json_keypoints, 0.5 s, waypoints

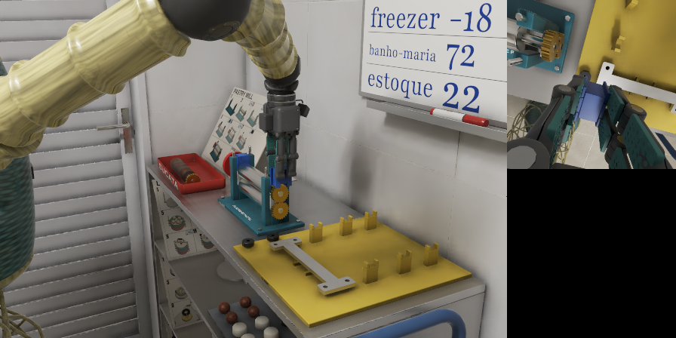R 703 -251 199, -1 -1 -100, -10 -100 1, 28. Base. Camera 88 -1170 546, 48 82 -30, 86 -51 -2
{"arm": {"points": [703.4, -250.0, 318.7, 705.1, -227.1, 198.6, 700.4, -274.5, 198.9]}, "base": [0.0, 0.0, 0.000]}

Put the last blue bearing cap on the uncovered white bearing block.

{"arm": {"points": [747.2, -160.3, 356.6, 749.0, -141.8, 236.6, 745.4, -179.5, 236.7]}, "base": [0.2, 0.1, 0.000]}
